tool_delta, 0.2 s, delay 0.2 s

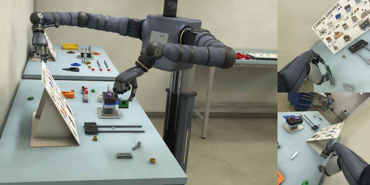R -466 403 1977, 0 100 0, 39 0 -92, 27, tips 15 25 124, 24 68 126, 6 68 125, -10 40 66, -21 39 60. L -25 428 1457, 0 100 -1, 98 0 22, 21, tips 15 -22 124, 15 -72 125, 6 -45 63, -10 -43 56, -22 -42 51. Base. Camera 1490, 2 27 96, 100 -8 0

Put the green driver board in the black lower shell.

R500500500t500500500i500500500m500500500l500500500 L622503499499501501485t501489498i501511498m500500500r500500500l500500500 B500500500
